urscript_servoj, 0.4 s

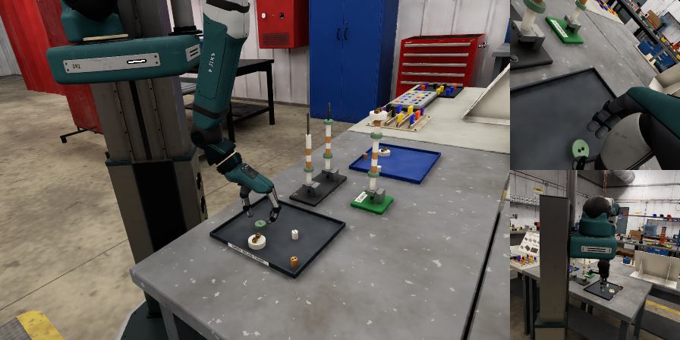R joints -66 78 122 -57 0, 192 340 39, 0 -1 -100, 40 92 -1, 37, tips 16 22 124, 21 73 125, 4 74 126. Torso joints 877. Base. Camera 878 368 473, -91 -4 -42, -1 100 -8
servoj([-1.1595, 1.3628, 2.1336, -0.9953, -0.0033])
rq_move(157)
set_thumb([0.016, 0.022, 0.124])
set_index([0.021, 0.073, 0.125])
set_middle([0.004, 0.074, 0.126])
set_torso([0.877])
set_base([0.000, 0.000, 0.0000])

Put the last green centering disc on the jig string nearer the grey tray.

servoj([-1.1617, 1.4134, 2.0879, -1.0003, -0.0017])
rq_move(159)
set_thumb([0.016, 0.021, 0.124])
set_middle([0.004, 0.072, 0.125])
set_base([0.000, 0.000, -0.0005])
